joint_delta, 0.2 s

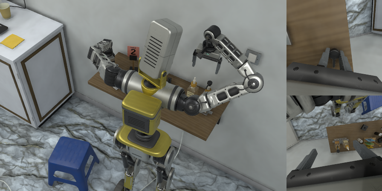R joints 146 53 -86 114 -35 115 -104, 232 -205 516, 0 0 -100, 0 100 0, 110. L joints 70 53 -101 42 102 -63 -45, 479 522 18, 0 0 -100, 54 84 0, 28. Torso joints 472. Base. Camera -1051 -462 1660, 62 29 -73, 44 -90 2

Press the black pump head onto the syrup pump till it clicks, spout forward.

L500500500500500500499490 B500500500
